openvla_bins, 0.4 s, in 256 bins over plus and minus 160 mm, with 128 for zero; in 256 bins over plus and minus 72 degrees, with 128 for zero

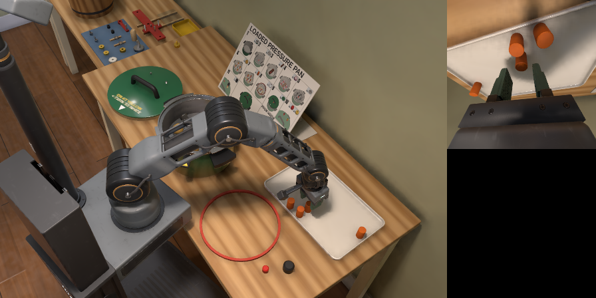R 280 160 1400, 11 59 80, -51 -66 55, 40. Base. Camera 1254, 0 -64 -77

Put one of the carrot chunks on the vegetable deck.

127 144 148 128 128 128 107 128 128 128
